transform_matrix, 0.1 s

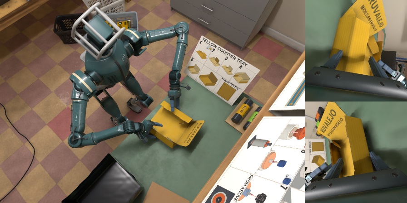R 528 -106 887, 47 54 -70, 6 -81 -59, 80. L 515 88 886, 54 -59 -60, 4 -69 72, 80. Base. Camera 774 -349 2038, -31 30 -90, 75 67 -4
right matrix: 0.882 0.060 0.468 0.528 -0.233 -0.807 0.543 -0.106 0.410 -0.588 -0.698 0.887; gripper: 0.080
left matrix: 0.842 0.039 0.538 0.515 0.410 -0.694 -0.592 0.088 0.351 0.719 -0.600 0.886; gripper: 0.080
base: 0.000 0.000 0.000

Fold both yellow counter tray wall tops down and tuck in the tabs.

right matrix: 0.890 0.071 0.451 0.528 -0.225 -0.792 0.567 -0.100 0.397 -0.606 -0.689 0.898
left matrix: 0.844 0.039 0.535 0.515 0.411 -0.689 -0.597 0.087 0.346 0.723 -0.598 0.886
